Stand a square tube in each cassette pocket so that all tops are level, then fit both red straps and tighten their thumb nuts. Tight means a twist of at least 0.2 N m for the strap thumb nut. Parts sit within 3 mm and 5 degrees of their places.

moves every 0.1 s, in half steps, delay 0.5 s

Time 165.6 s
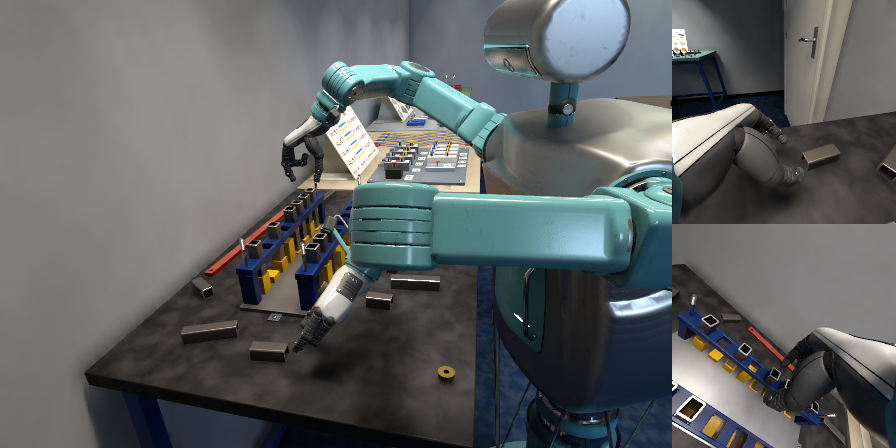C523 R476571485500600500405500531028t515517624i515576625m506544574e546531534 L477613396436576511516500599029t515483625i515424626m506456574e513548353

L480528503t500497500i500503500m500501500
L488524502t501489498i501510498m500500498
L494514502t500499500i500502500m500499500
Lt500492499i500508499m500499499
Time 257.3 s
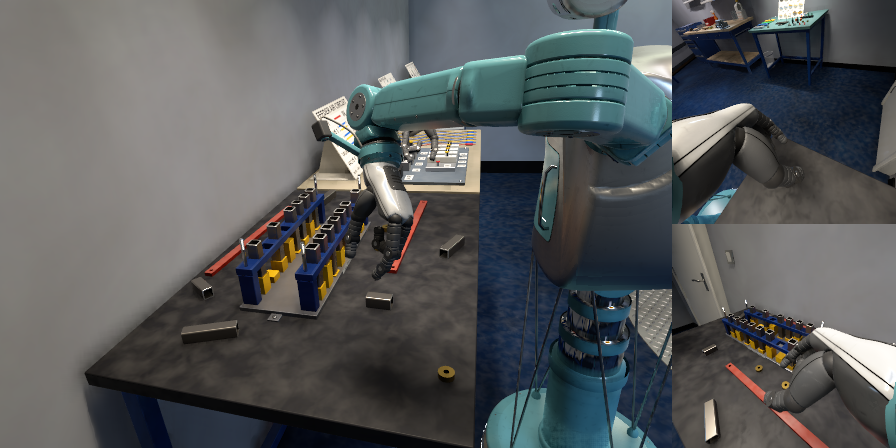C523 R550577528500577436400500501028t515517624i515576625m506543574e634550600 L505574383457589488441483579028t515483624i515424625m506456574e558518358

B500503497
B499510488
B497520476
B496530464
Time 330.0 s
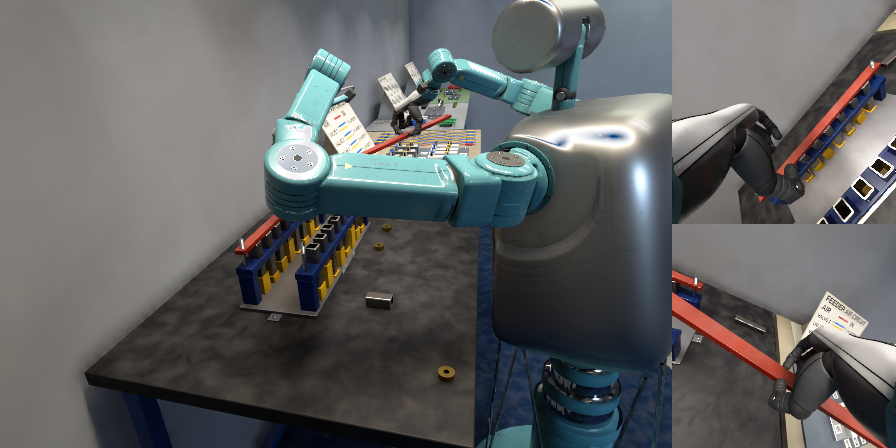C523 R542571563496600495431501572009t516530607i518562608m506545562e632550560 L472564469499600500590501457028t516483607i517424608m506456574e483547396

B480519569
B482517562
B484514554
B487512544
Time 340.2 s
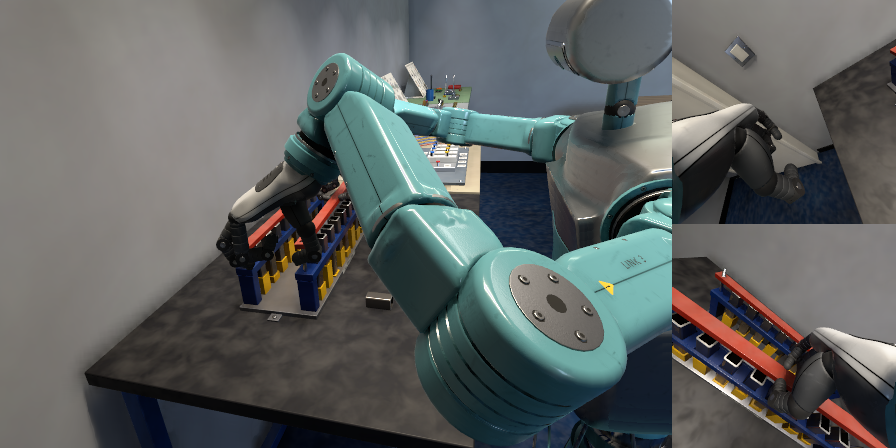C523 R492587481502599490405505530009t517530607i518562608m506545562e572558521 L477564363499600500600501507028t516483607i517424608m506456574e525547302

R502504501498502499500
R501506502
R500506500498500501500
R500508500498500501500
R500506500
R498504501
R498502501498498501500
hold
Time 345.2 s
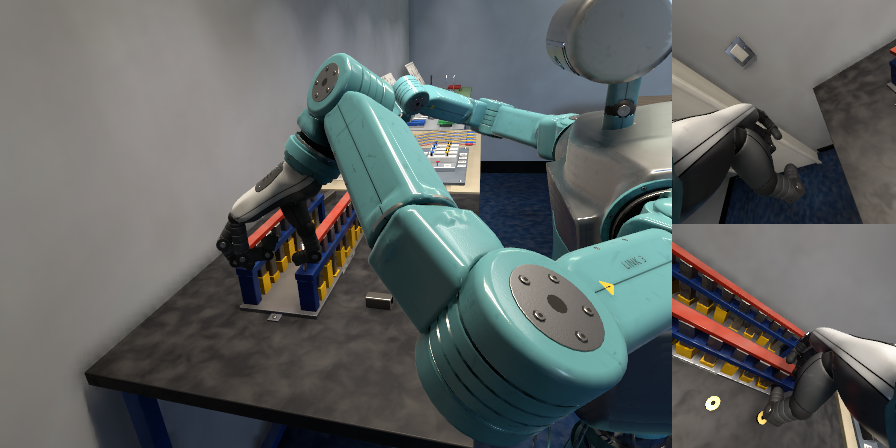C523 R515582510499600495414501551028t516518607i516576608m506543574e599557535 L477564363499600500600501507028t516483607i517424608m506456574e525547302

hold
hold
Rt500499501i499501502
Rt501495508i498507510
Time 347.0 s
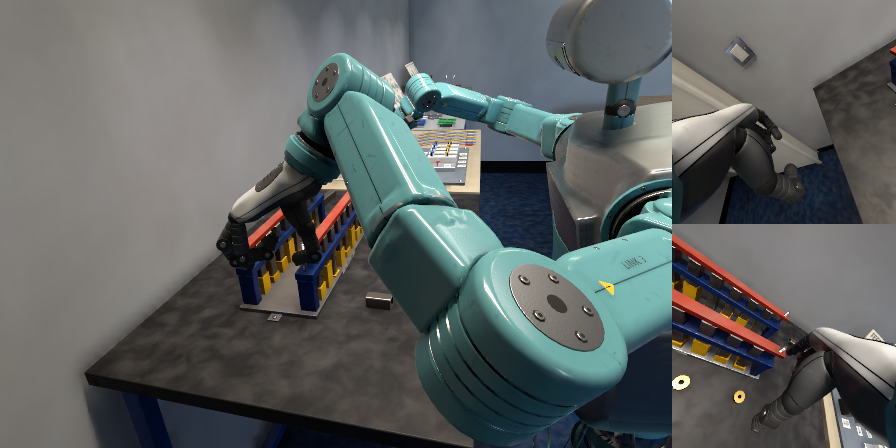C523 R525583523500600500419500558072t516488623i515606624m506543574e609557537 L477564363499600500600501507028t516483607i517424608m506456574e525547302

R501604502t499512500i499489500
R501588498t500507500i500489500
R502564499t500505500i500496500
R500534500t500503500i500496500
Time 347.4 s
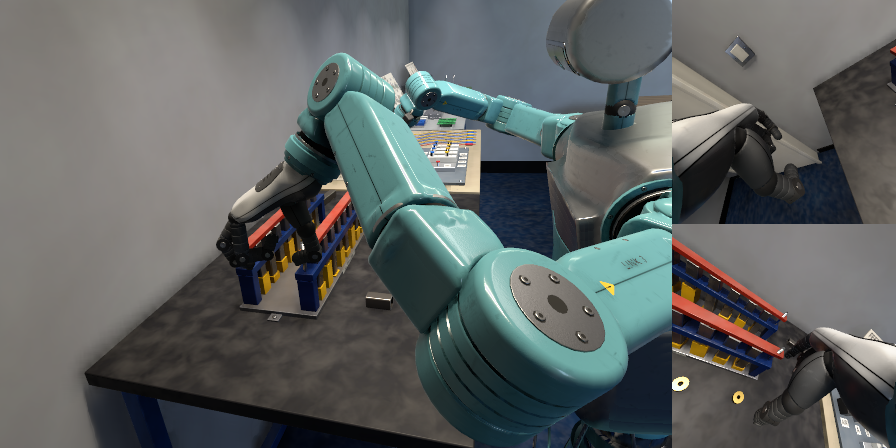C523 R525584523500600500419500559058t516497624i515596626m506543574e609557537 L477564363499600500600501507028t516483607i517424608m506456574e525547302

R500512500i500497500
Rt500503500
Ri500496500
Rt500507499i500492499m500500498
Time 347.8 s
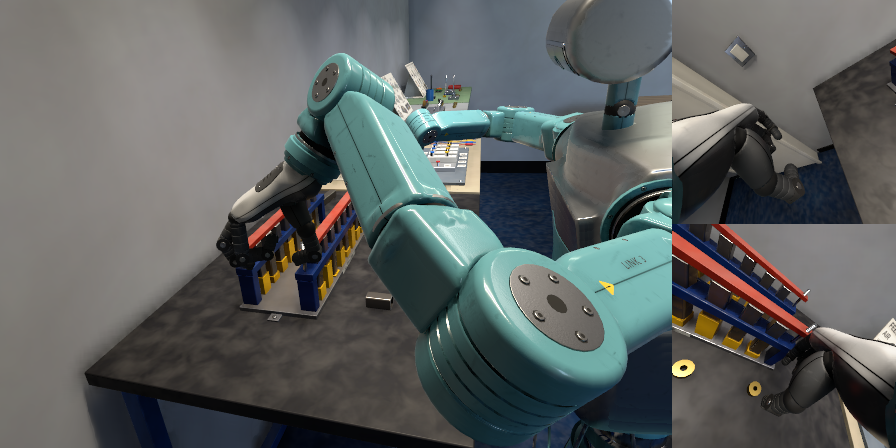C523 R525605523500600500419500559035t515512625i515581626m506543574e613563537 L477564363499600500600501507028t516483607i517424608m506456574e525547302

Rt500501500i500501500m499500500
R500502500t500501500i500501500
R500512500m500500501
R499528502498500499500t500501500i500497500
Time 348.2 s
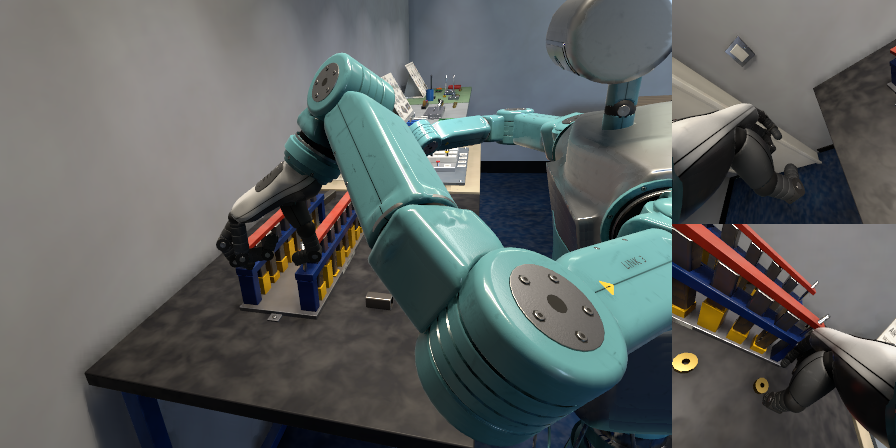C523 R525609523500600500419500559030t515515625i515577626m506543574e613564537 L477564363499600500600501507028t516483607i517424608m506456574e525547302

R499542502t500502500
R498552501t500507499i500493499m500500498e500506500
R499550498t500504500i500496500m500501500
R500538500t500504500i500495500m500500501
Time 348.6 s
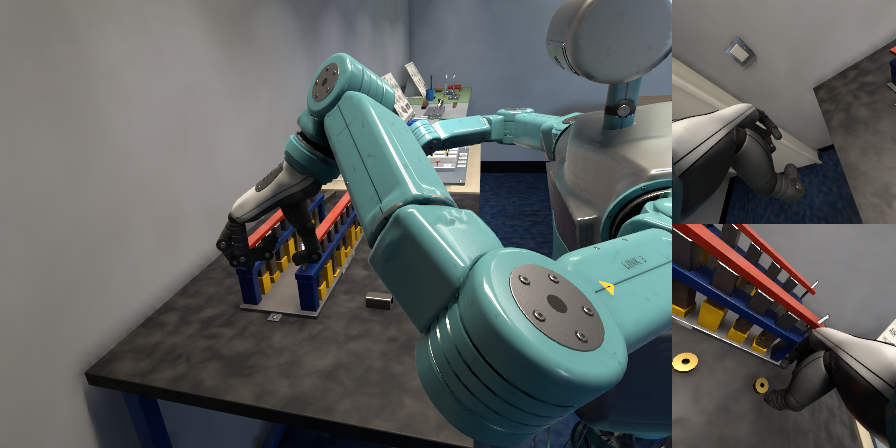C523 R525609523500600500419500559026t515519624i515575626m506543574e613564537 L477564363499600500600501507028t516483607i517424608m506456574e525547302

R502522499t500503500i500496500m500500501
R500508500t500503500i500495500
Rt500504500i500495500
Ri500495500
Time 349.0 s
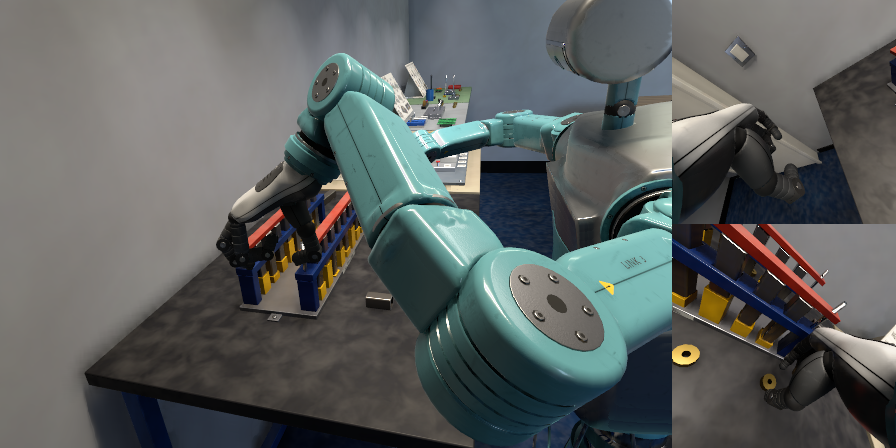C523 R525616523501600499419501559023t515520624i515572626m506543574e613565537 L477564363499600500600501507028t516483607i517424608m506456574e525547302

Rt499500500i500498500
Rt500506499i501492498m500500499
Rt501514496i502486495m500500497
Rt502518495i503483494
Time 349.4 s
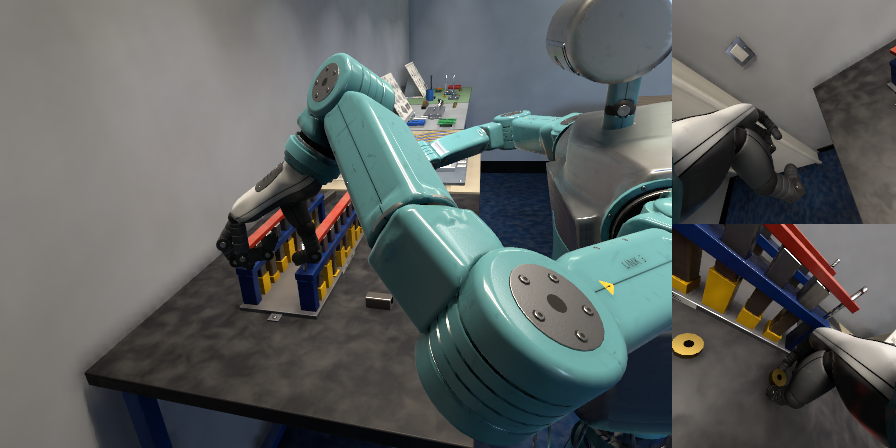C523 R525623523500600499419501559014t515525624i515566625m506543574e613566537 L477564363499600500600501507028t516483607i517424608m506456574e525547302

Rm500500497
R500488500t502519495i503483494m500500497
R500462500m500500497
R498432501500498500500m500500497
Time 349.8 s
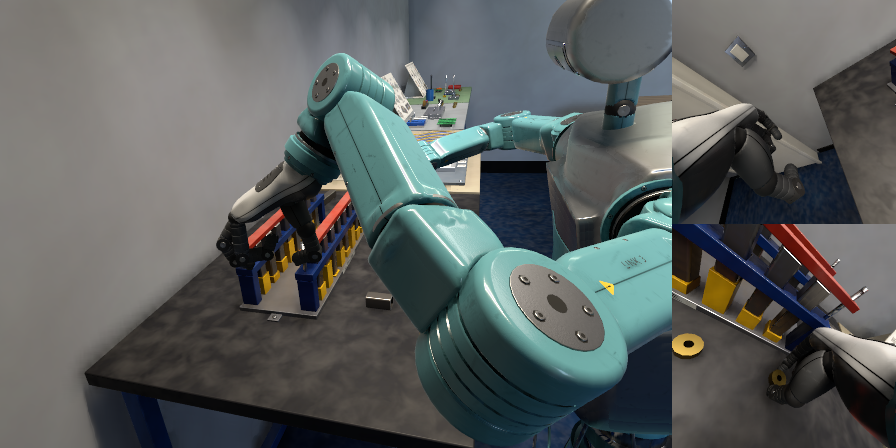C523 R525623523500600499419501559013t515526624i515563626m506543574e613567537 L477564363499600500600501507028t516483607i517424608m506456574e525547302

R497406503500494500500
R493392504500490500500m500500497
R486388508500486500500
R473396514500486500500m500500497
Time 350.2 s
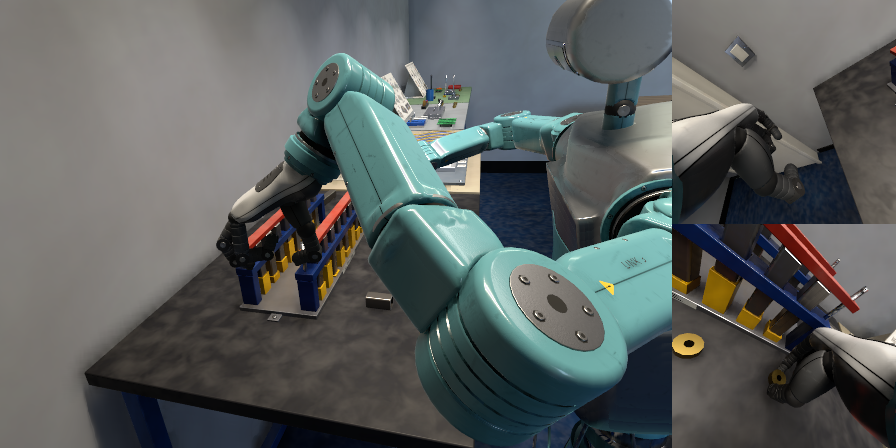C523 R525622523501600499419501559011t515528624i516562625m506544570e613566537 L477564363499600500600501507028t516483607i517424608m506456574e525547302

R457406525500486500500
R446422530500488500500
R443446531500490500500m500501499
R450472527502492499500e455486490
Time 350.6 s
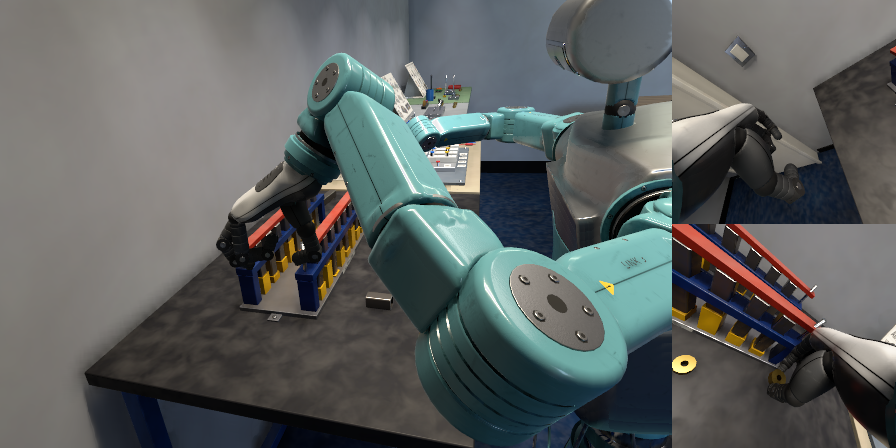C523 R524604524500600499417500556010t515528624i516562625m506544567e613562537 L477564363499600500600501507028t516483607i517424608m506456574e525547302

R463494521502494501500
R479502514
R492506507
hold
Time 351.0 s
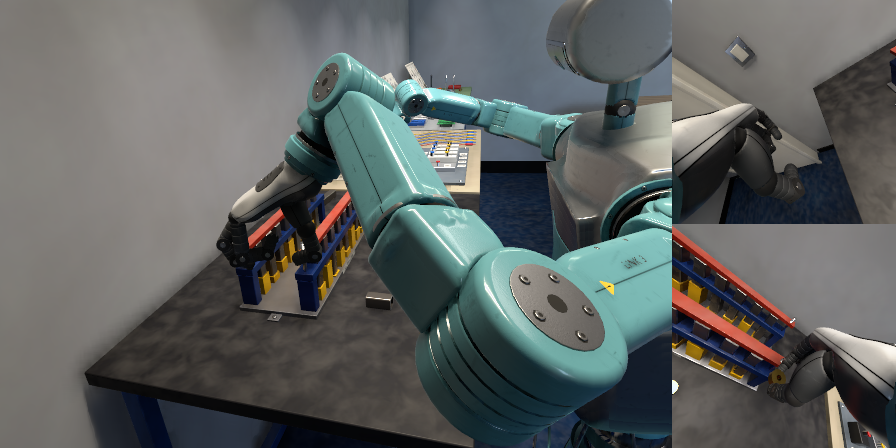C523 R516585528500600499412501547010t515528624i516562625m506544564e605558536 L477564363499600500600501507028t516483607i517424608m506456574e525547302

hold
hold
R500500500
R498504501
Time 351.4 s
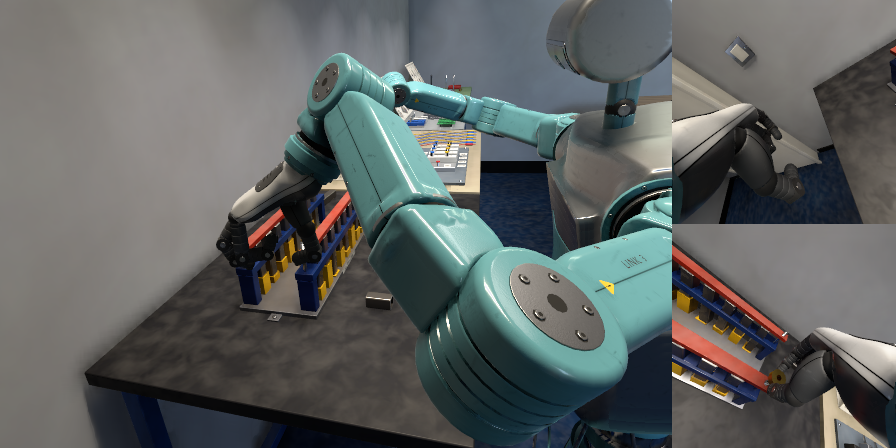C523 R508581533500600500410501543011t515528624i516562625m506545563e598557535 L477564363499600500600501507028t516483607i517424608m506456574e525547302

R496508501
R497510503
R499508502
R498506501
R498506501t503518494
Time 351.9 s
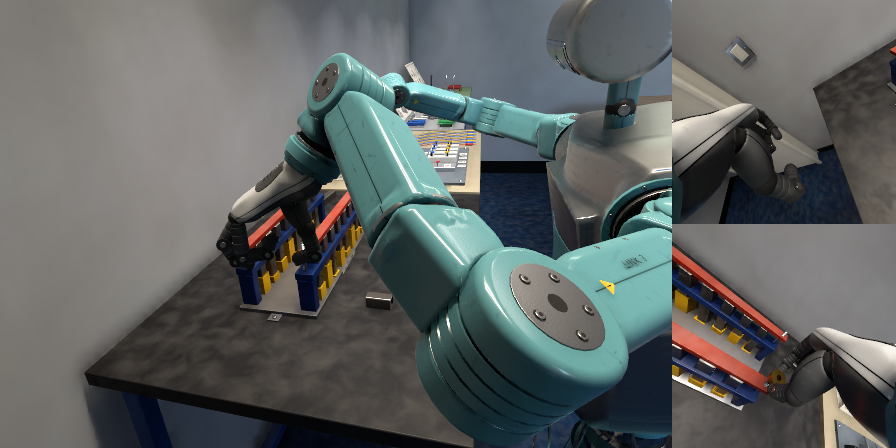C523 R508582533500600500410500543011t515528624i516562625m506545563e598557535 L477564363499600500600501507028t516483607i517424608m506456574e525547302

R498508501
R499508498
R501508498
R504508499
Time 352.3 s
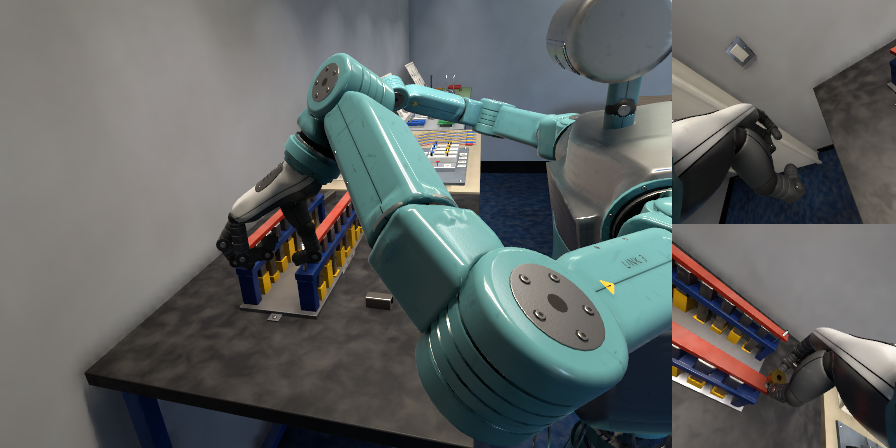C523 R507583533500600500410500543011t515528624i516562625m506545563e598557535 L477564363499600500600501507028t516483607i517424608m506456574e525547302

R502508501
R501508504
R499504502
R498506501
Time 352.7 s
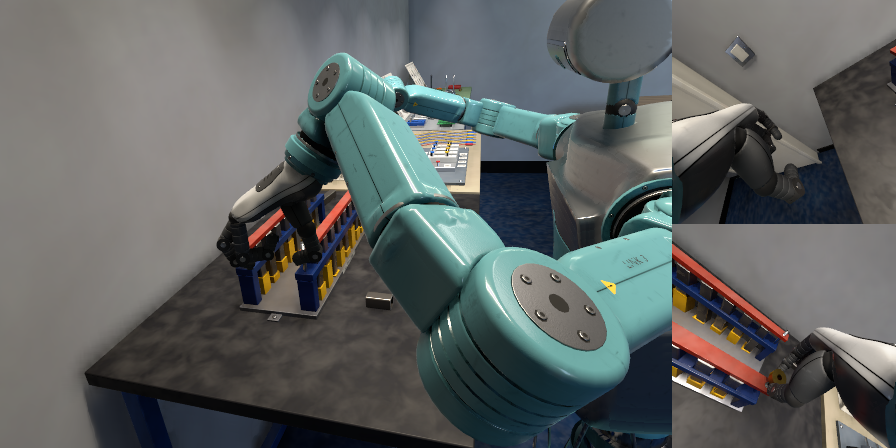C523 R507583533500600500410500543011t516528624i516562625m506545563e598557535 L477564363499600500600501507028t516483607i517424608m506456574e525547302

R498508499
R498512501
R498512501
R498510499
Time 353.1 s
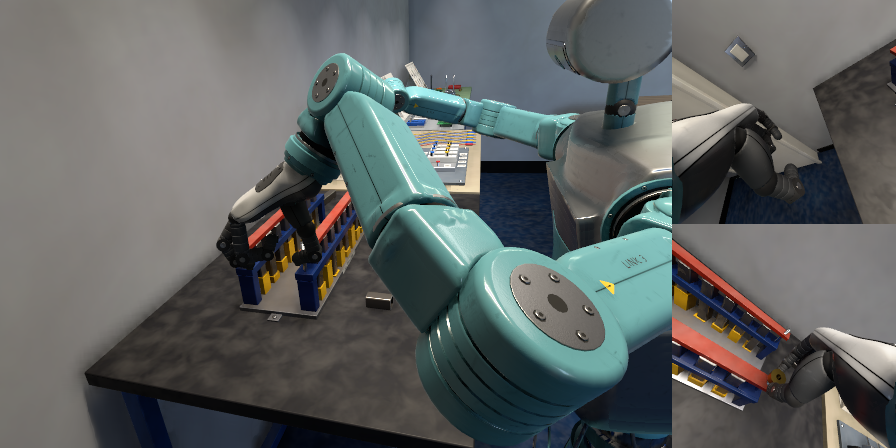C523 R508585533500600500410500543011t517528624i516562625m506545563e599558535 L477564363499600500600501507028t516483607i517424608m506456574e525547302

R498508499
hold
hold
R498500501
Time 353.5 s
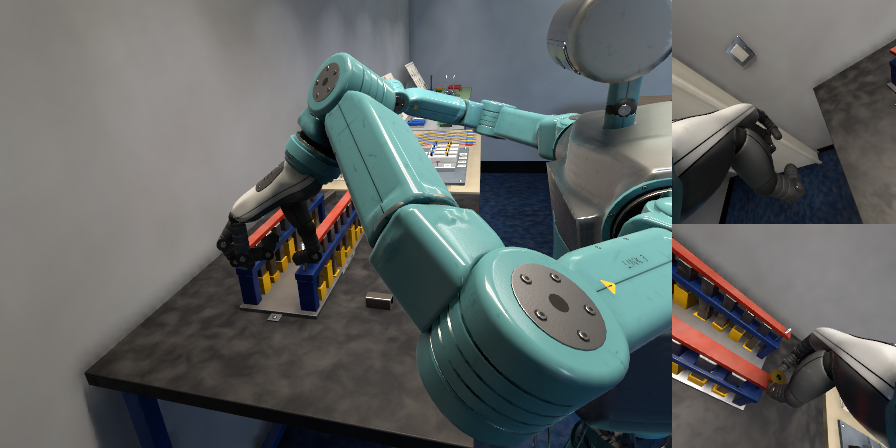C523 R508586533500600500410500543011t517528624i516562625m506545563e599558535 L477564363499600500600501507028t516483607i517424608m506456574e525547302

hold
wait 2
Rt501515496i501487496 L514506504500492500500
Rt500506499i500495499 L528512509500482500500e499488504
Rt500499500i500501500 L541522513500472500500e500478506
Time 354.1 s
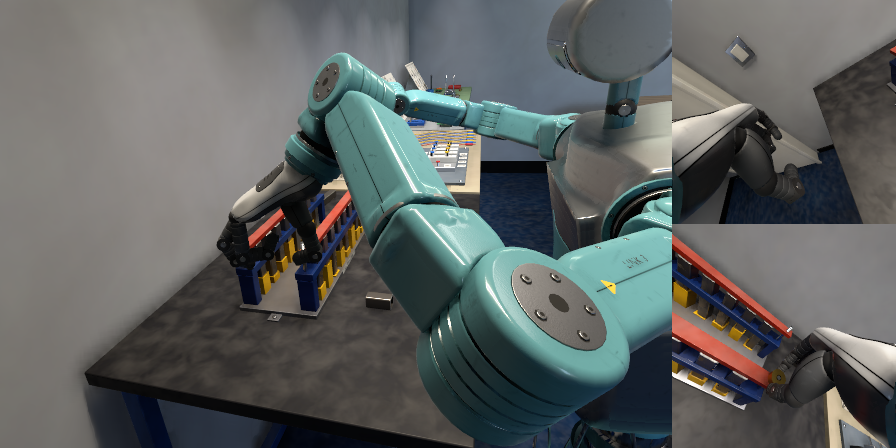C523 R508587533500600500410500543011t517527624i516562625m506545563e599559535 L477564363499600500600501507028t516483607i517424608m506456574e525547302

Rt500499500i501501500 L548530515500466500500e497470511
R500502500t500499500i500502500e500502500 L550536514500464500500e497470518
Rt500499500i500502500 L548536515499462498500e493468525
Rt500496500i500506500m500500501 L548536515499462498500e492464529
R499496498t500490500i500511500m500499505 L550538514500462500500e493460533
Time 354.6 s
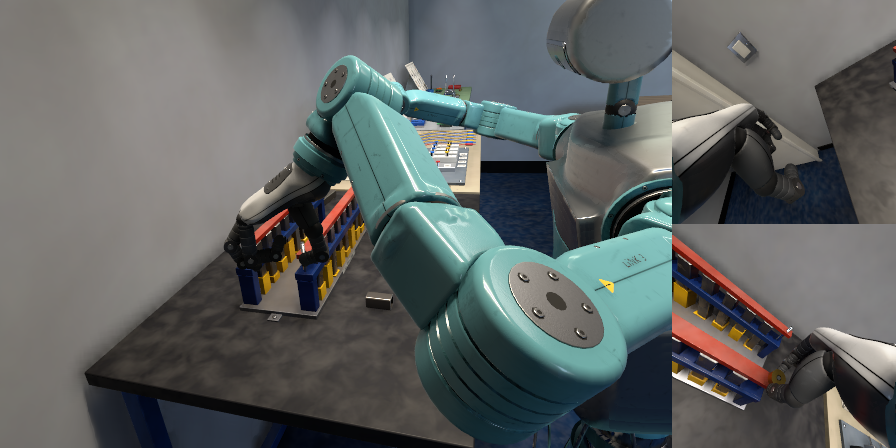C523 R508587533500600500410500543012t517527624i516562625m507545563e599559535 L480565364499600500599501513028t516483607i517424608m506456574e525546302

R502478491500502500500t499492500i499510500m500500506 L550538513500462500500e494462535
R508456477500506500500t499497500i499507500m500500506 L548536513502462499500e493462542
R519446451500512500500t499500500m500500506 L548538513501462498500e495460545
R529442427500516500500 L548538515499462498500e494458552
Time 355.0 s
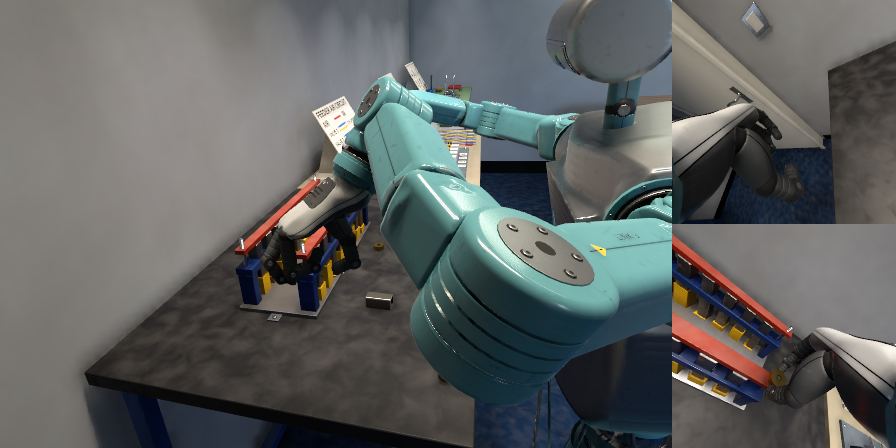C523 R508587533500600500410500543015t517524624i516564625m507545563e599559535 L490572367499600500593501537028t516483607i517424608m506456574e524540305

R535450413500516500500m500500503 L548538515500462500500e497456555
R536460410499516498500 L548536515500462500500e500458556
R531478422499514498500 L548538513502462499500e502462558
R524492441499510498500 L548538513501462498500e504466563
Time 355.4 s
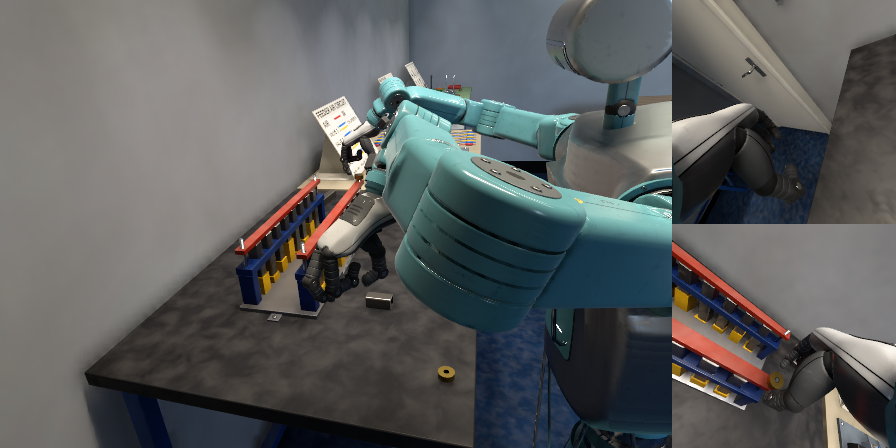C523 R508583531500600500411500545029t516516624i515575625m506544569e598557535 L500580370499600500579501561028t516483607i517424608m506456574e522532313

R513500467499506498500 L548538513499462498500e499478559
L548538515500462500500e491496555
L548540513500462500500
R500500500 L546540514502462499500
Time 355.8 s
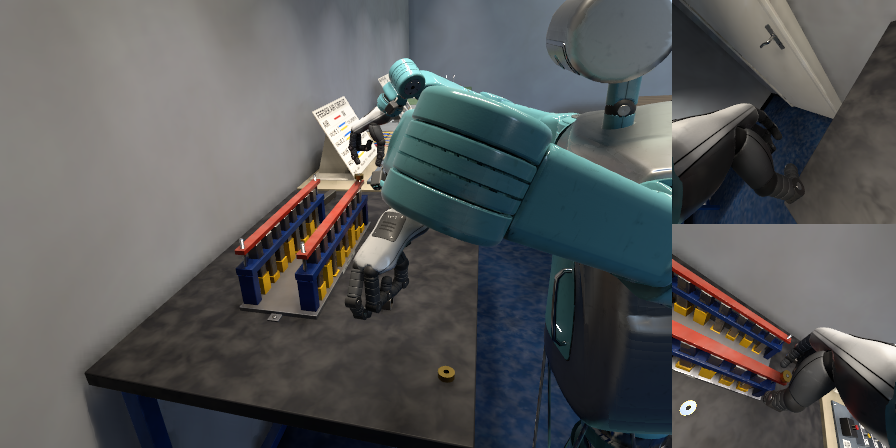C523 R514573517499600500416499553028t515517624i515576625m506544574e595553534 L509587372499600500562501578028t516483607i517424608m506456574e522523324

L546542514501462498500
L543542512501464498500
L536538510500470500500
L527532507500476500500
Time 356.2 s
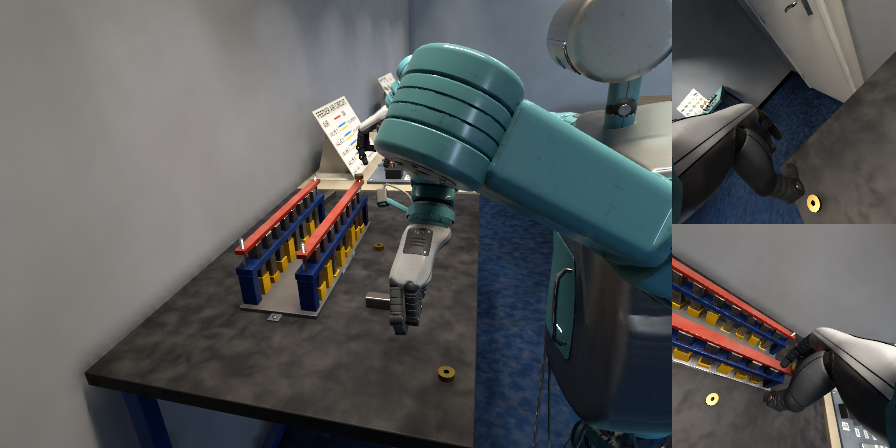C523 R518571506500600500419500559028t515517624i515576625m506544574e592552533 L519595375500600499539501592028t516483607i517424608m506456574e521518336

L514520504500486500500e490520509
Le493512498
hold
hold
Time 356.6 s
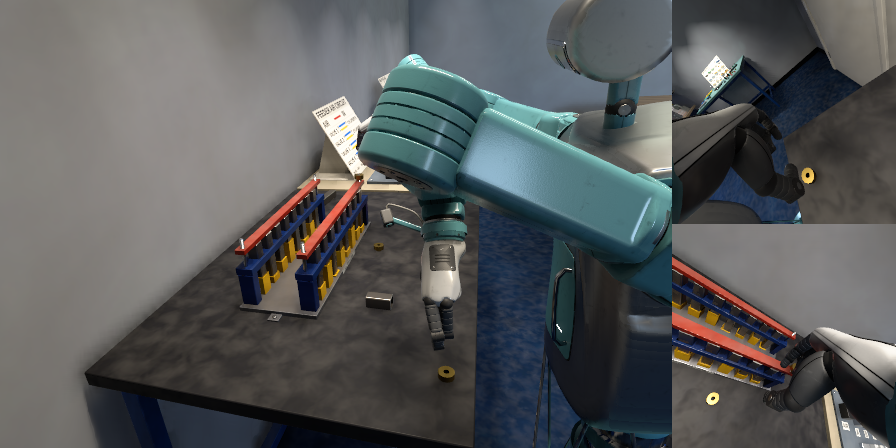C523 R518572506500600500419500559028t515517624i515576625m506544574e592552533 L530605378500600500509500600028t516483607i517424608m506456574e518523345

hold
Lt500500501i499499502
Lt502504508i498493510
Lt503513515i498482516
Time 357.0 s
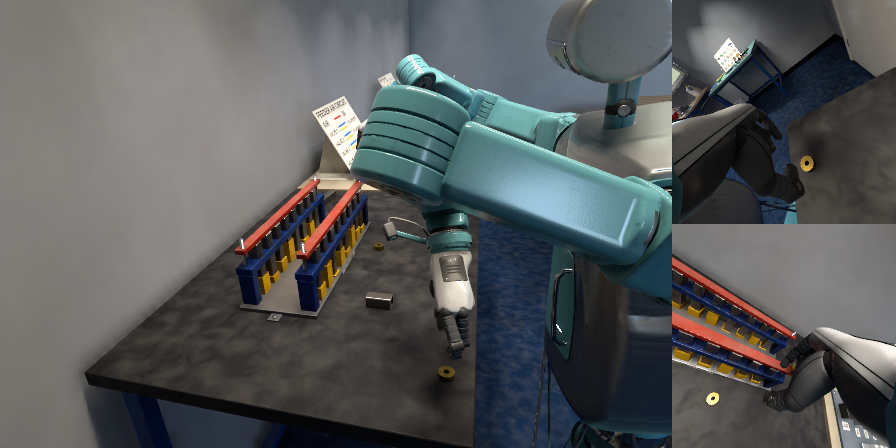C523 R518572506500600500419500559028t515517624i515576625m506544574e592552533 L534609379499600500498500600028t516483607i517424608m506456574e516526348

Lt499523515i499477513
Lt498523508i501483506
hold
Li501496499
Lt499503499
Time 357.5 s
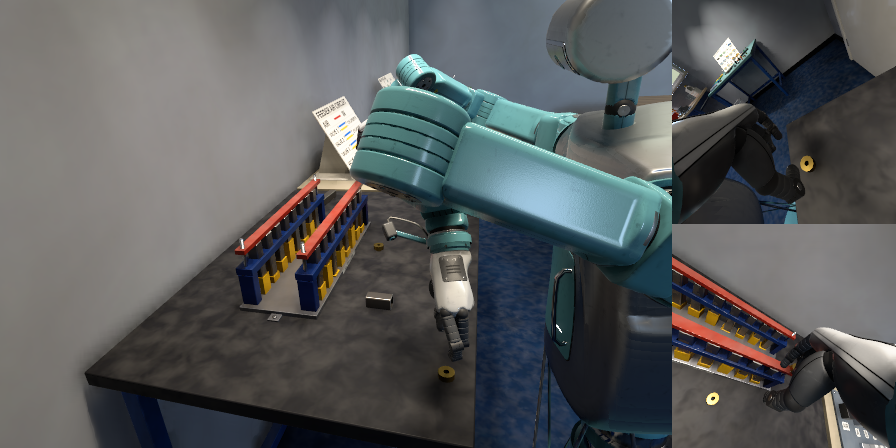C523 R518571506500600500419500559028t515517624i515576625m506544574e592552533 L534609379500600500498500600031t516484609i515421612m506456574e516526348

hold
Lt500501500
hold
L500502500t500490502i500510502
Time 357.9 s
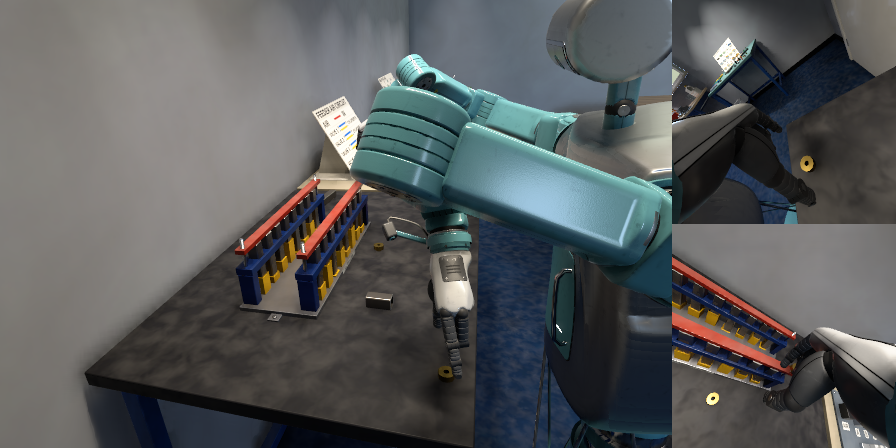C523 R518572506500600500419500559028t515517624i515576625m506544574e592552533 L534609379500600500498500600069t516510624i515397625m506456574e516526348

L500506500t500487502i500516502
L501510502t500489501i500516501
L501512502t500490500i500512500
L500510500t500491500i500511500
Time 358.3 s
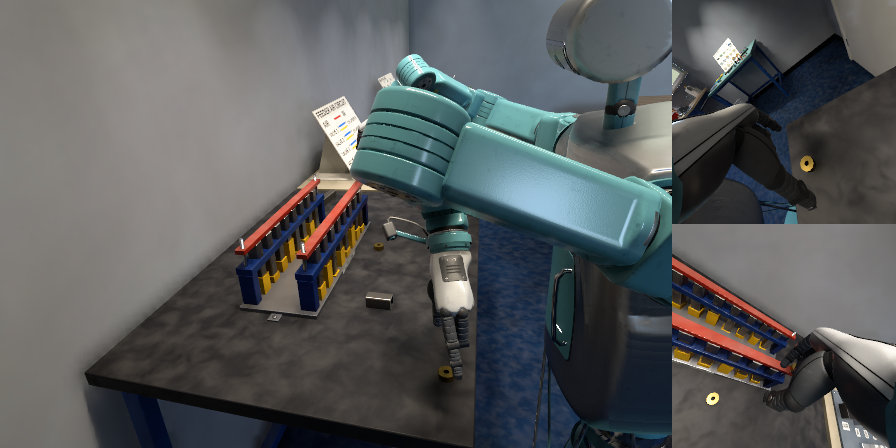C523 R518572506500600500419500559028t515517624i515576625m506544574e592552533 L534609379500600500498500600072t515512623i515394624m506456574e516526348

L500510500t500490500i500511500
L500514500t500490500i500510500
L500520500t500491500i500505500
L500526500t500491500i500505500
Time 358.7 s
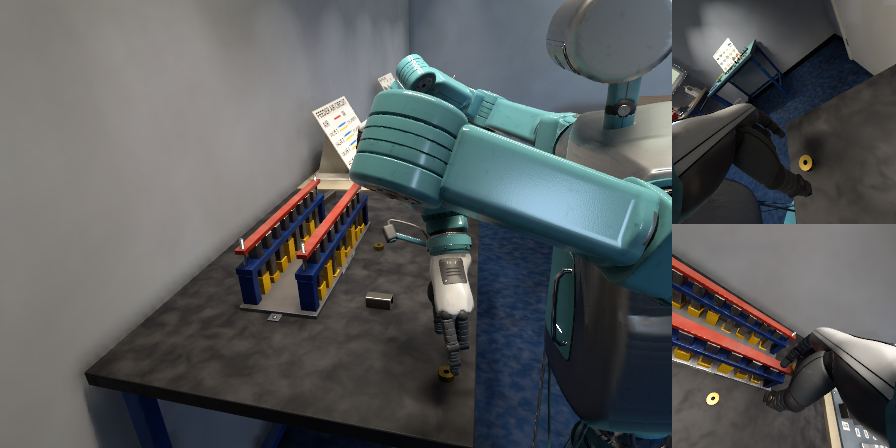C523 R518572506500600500419500559028t515517624i515576625m506544574e592552533 L534610379500600500498500600053t515500625i515409626m506456574e516527349

L501536502t500492500i500504500
L501540502t500499499i500506499m500500499
L500534500501500498500t500500499i500501500m499500500
L500524500t500495500i500505500m500500501
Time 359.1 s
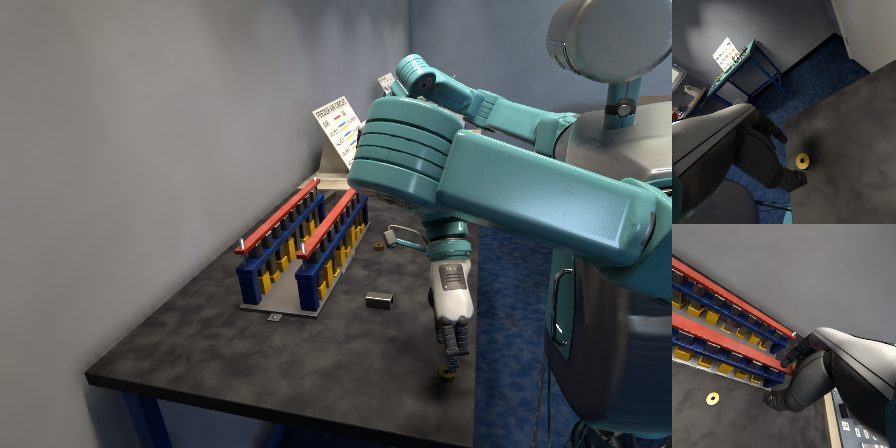C523 R518571506500600500419500559028t515517624i515576625m506544574e592552533 L534613379500600500498500600032t515488625i515424626m506456574e515529350

L500512500t500496500m500500501
L500504500t500496500i500505500
Lt500495500i500505500
Li500505500
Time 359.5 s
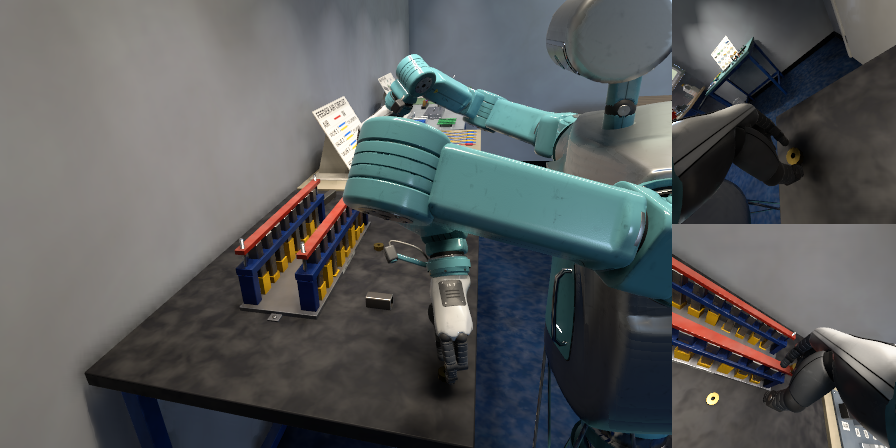C523 R518572506500600500419500559028t515517624i515576625m506544574e592552533 L534620380500600500498500600023t515480625i515429625m506456574e514533352

Lt500496500i500505500
Li500503499
Lt500491498i501510497m500500498
Lt501484495i502515494m500500497
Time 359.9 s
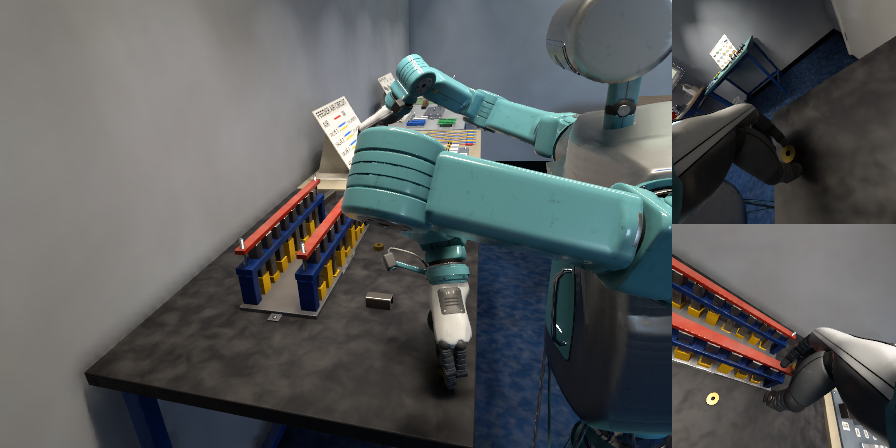C523 R518572506500600500419500559028t515517624i515576625m506544574e592552533 L534623380501600500498500600017t515477624i516433625m506456575e513536352

R501500502 L500498500t502481494i503517494m500500497
R494498514500496500500 L490482509500506500500t502481494i503517494m500500497
R487496533500488500500 L477462521500514500500m500500497
R479502556500480500500 L457448540500522500500t502482495m500500497
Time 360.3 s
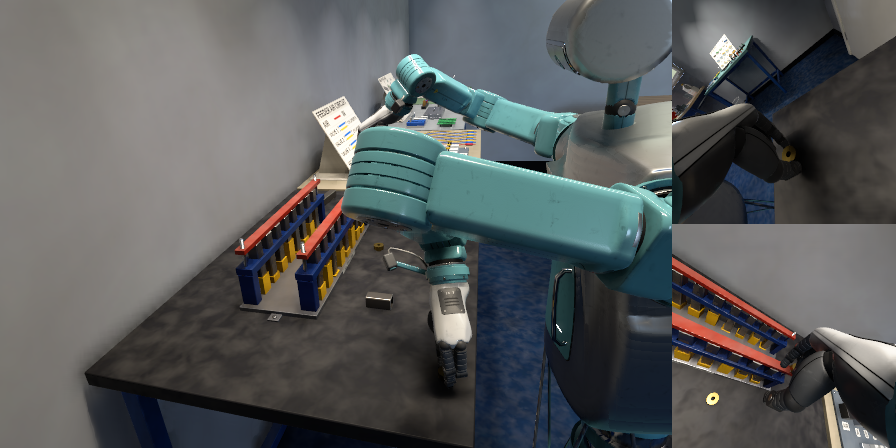C523 R518572506500600500419500559028t515517624i515576625m506544574e592552533 L534623379501600500498500600013t515474625i515437626m506456575e513536352

R471514573501474502500 L441440555501530502500m500500497
R467522580499472502500 L431440564501536502500e515470523
R469526580499472502500 L428444567500538500500m500500497e517470528
R474528568501474502500 L426448568500538500500e513482530
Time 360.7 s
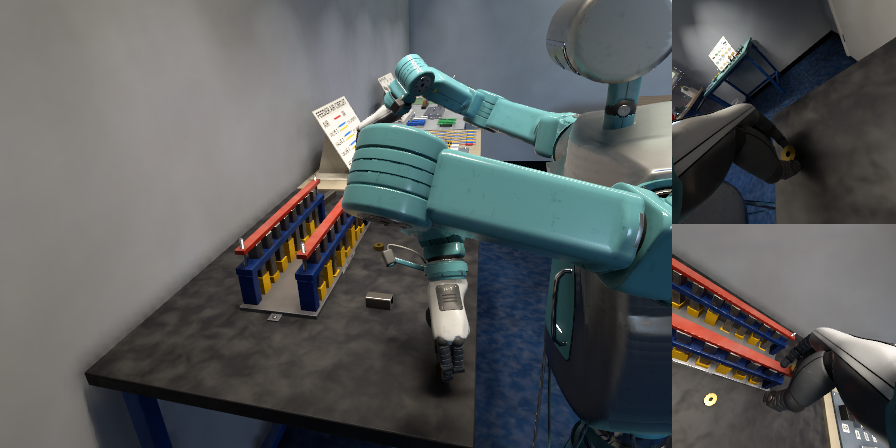C523 R518571507500600500419500558028t515517624i515576625m506544574e593552533 L533622380501600500499500600010t515472624i516438625m506456571e513535352

R480530552501480502500 L426448568501538502500m500500497e513484530
R488524531501488502500 L424450568501538502500e511490530
R495512512 L424448568501538502500
L426450568501538502500m500499498
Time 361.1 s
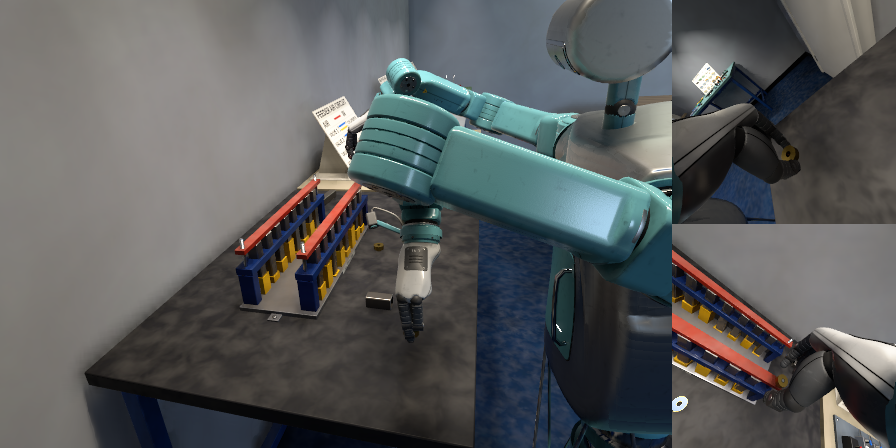C523 R512574523500600499409501541028t515517624i515576625m506544574e597554534 L520609392501600500523500597011t515472624i516438625m506456567e516529355

L424448568501538502500
L424450568501538502500
L424452568502538501500
L435462561502534501500
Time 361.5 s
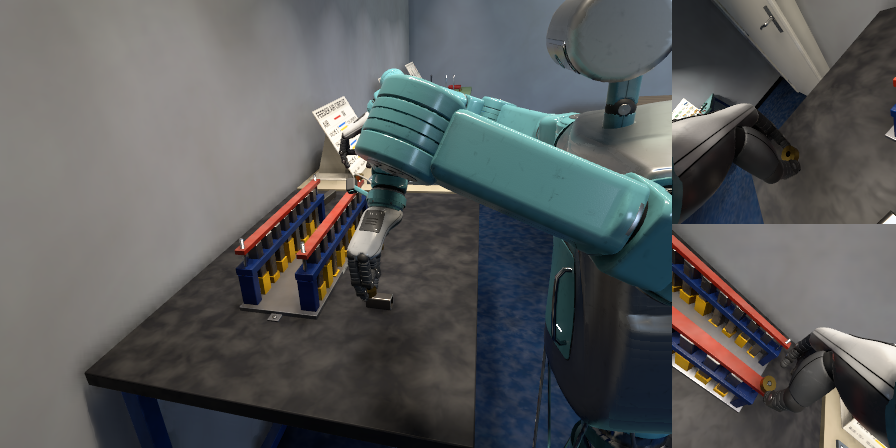C523 R508579533499600499404500529028t515517624i515576625m506544574e599557535 L504598406501600500548500588011t515472624i516438625m506456564e518525361

R500500500 L446472549501526502500
L461484537501520504500e503514524
L472494525503512503500e496520514
L483502513502506501500e494518508
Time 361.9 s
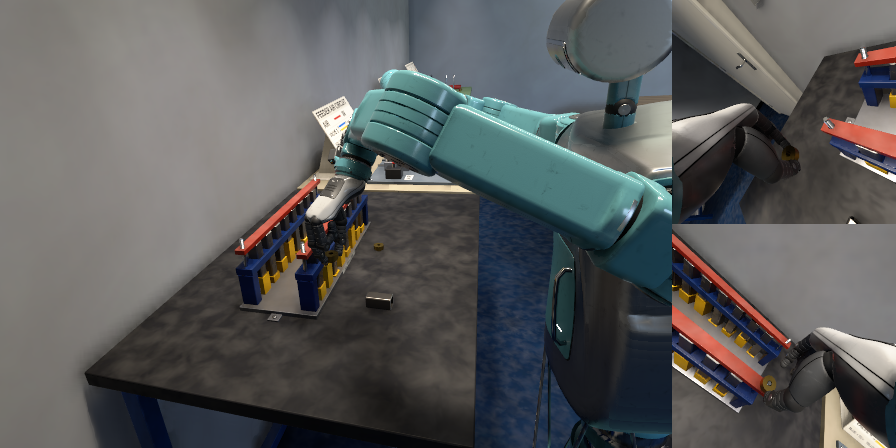C523 R508580533499600500404499530028t515517624i515576625m506544574e599557535 L491588418501600499567500574011t515472624i516438625m506455563e521525368

Le494514502
L499502502
hold
hold
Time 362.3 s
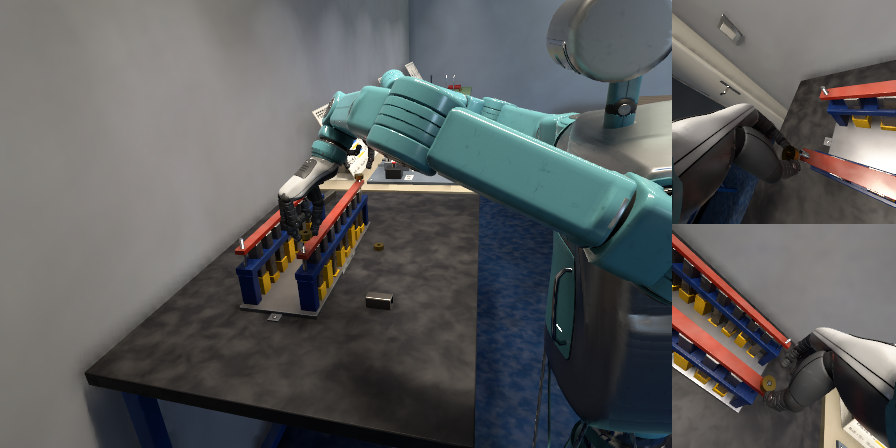C523 R508580533499600500404499530028t515517624i515576625m506544574e599557535 L479581430500600499581500558011t515472624i516438625m506455563e522527375

hold
hold
hold
L499504498
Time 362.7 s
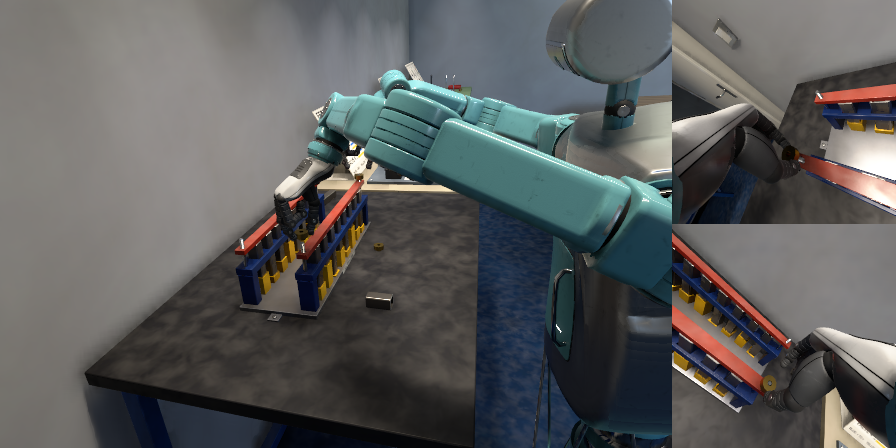C523 R508580533499600500404499530028t515517624i515576625m506544574e599557535 L477582431500600500582500557011t515472624i516438625m506455563e521530376

L498508499498502501500e492516494
L498510499t503482495e490520495
L500508500500500500500e493514498
L498504501e496508499
L498504501e496512501
L499502498
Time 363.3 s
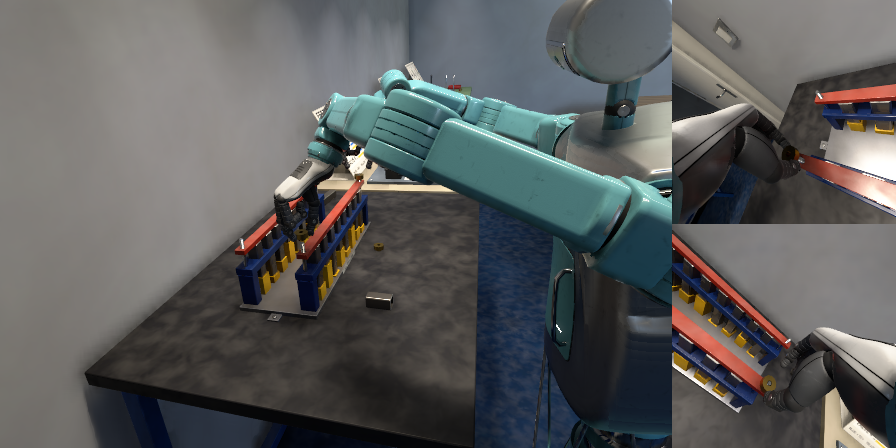C523 R508580533499600500404499530028t515517624i515576625m506544574e599557535 L477582431500600500582500557011t515472624i516438625m506455563e521530376

L501502498
hold
L502504501
L503502503
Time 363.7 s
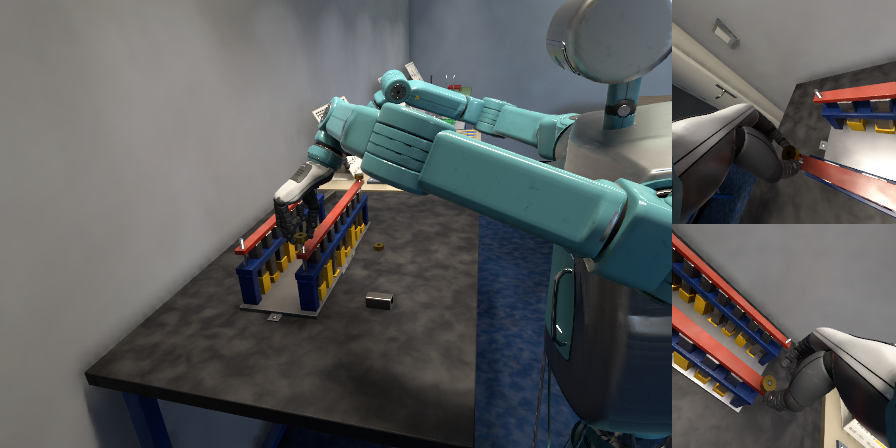C523 R508580533499600500404499530028t515517624i515576625m506544574e599557535 L477584431500600500582501557011t515472624i516438625m506455563e520533375

L501502504
L498504501
L498508499
L499510498
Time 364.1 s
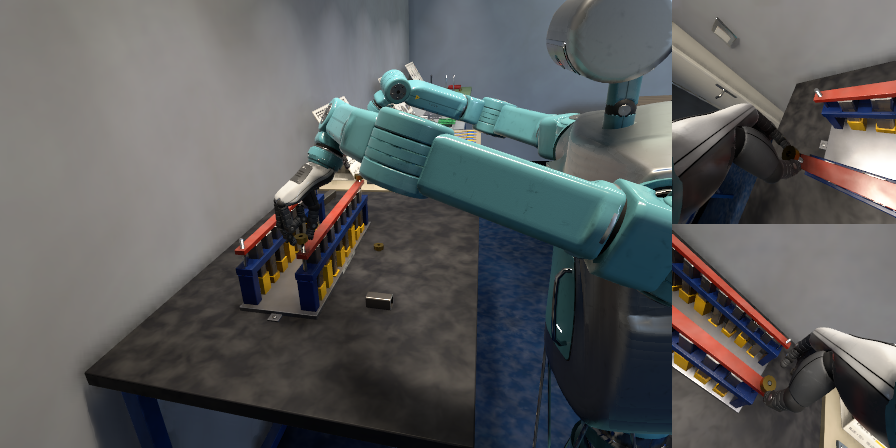C523 R508580533499600500404499530028t515517624i515576625m506544574e599557535 L477584430500600500582501557011t516472624i516438625m506455563e519534375

L500510500
L500510500
L500508500
hold
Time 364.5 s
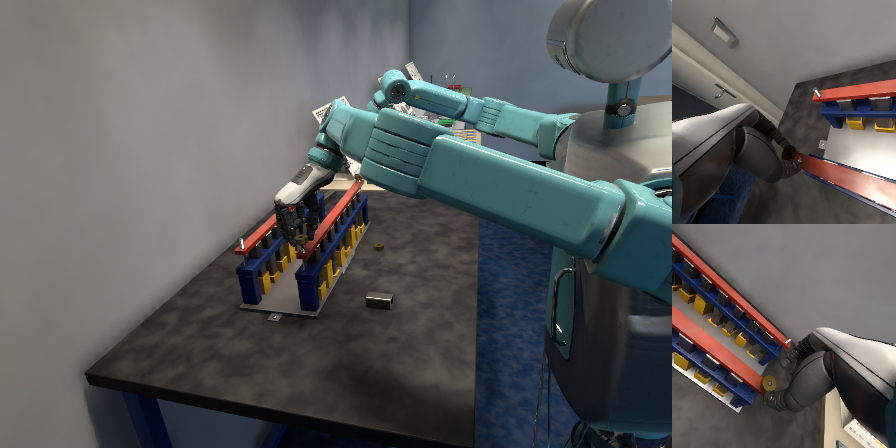C523 R508580533499600500404499530028t515517624i515576625m506544574e599557535 L477585431500600500582501557011t516472624i516438625m506455563e519535375

hold
R500506500 Lt502484496i502514496
R500514500 Lt501493499i501506499
R500524500 Lt500501500i500499500
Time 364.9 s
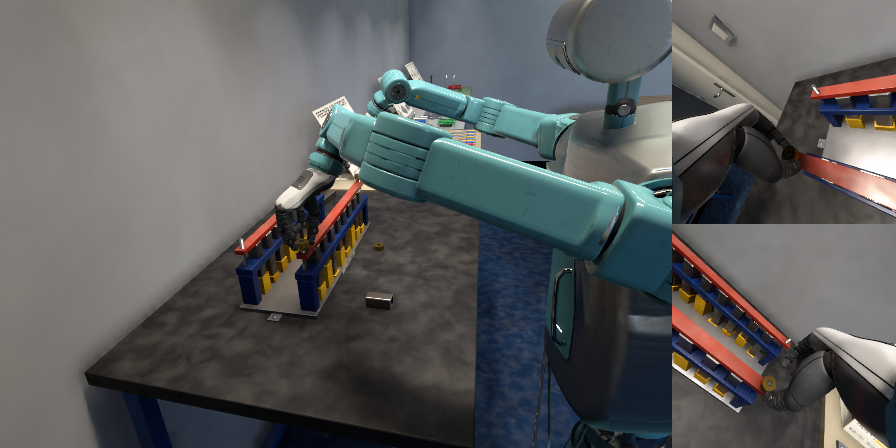C523 R508580533499600500404499530028t515517624i515576625m506544574e599557535 L477587430500600500582501557011t516472624i516438625m506455563e519535375

R500530500499498498500 Lt500501500
R500528500 Lt500501500i500498500
R500524500 Lt500502500i500498500
R500514500 Lt500504500i500495500m500500501
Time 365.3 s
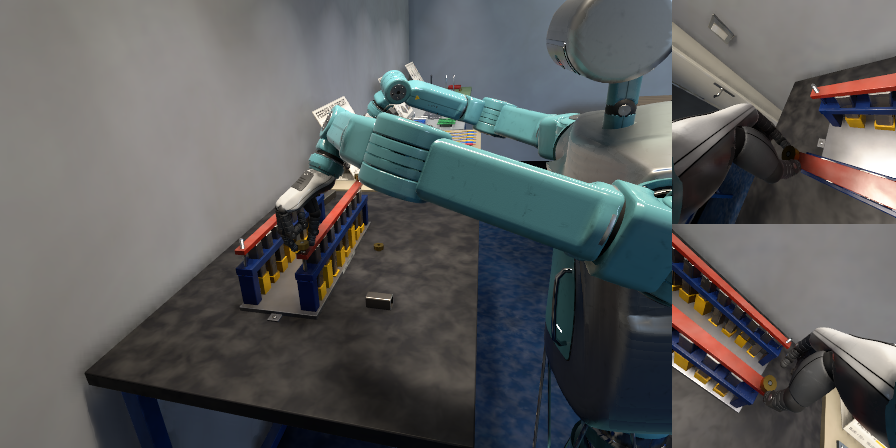C523 R508580533499600500404499530028t515517624i515576625m506544574e599557535 L477587430500600500582501557011t515473624i516438625m506455563e518536375

Lt501510500i500489500m500501505
L500500500500492500500t500507500m500502507
L501500502500484500500t500504500m500502508e503514518
L501500502500478500500m500500506
